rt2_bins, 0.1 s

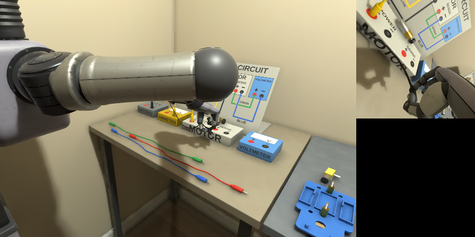R 484 -254 78, -9 -26 -96, 94 -33 0, 3, tips 15 26 91, 16 46 91, 5 36 53, -8 34 48. Base. Camera -87 -581 404, 71 58 -39, 64 -77 1

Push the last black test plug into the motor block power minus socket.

0 126 136 132 142 123 126 255 128 128 128 128 128 128 128 128 128 128 128 128 128 128 128
